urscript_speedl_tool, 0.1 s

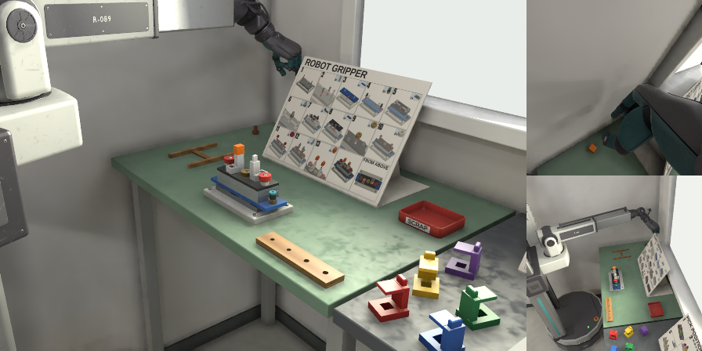R 82 333 1638, 11 94 32, 95 0 -31, 12, tips 15 26 122, 15 69 123, 6 36 87, -8 32 78, -18 33 70. Base. Camera 529, 0 38 93, 100 0 0

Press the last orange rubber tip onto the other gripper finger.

speedl(in_tool([-0.058, 0.001, 0.215, -0.17, 0.13, 0.38]), a=5)
rq_move(223)
set_thumb([0.000, 0.000, 0.000])
set_index([0.000, 0.000, 0.000])
set_middle([0.000, 0.000, 0.000])
set_ring([0.000, 0.000, 0.000])
set_little([0.000, 0.000, 0.000])
set_base([0.000, 0.000, 0.00])
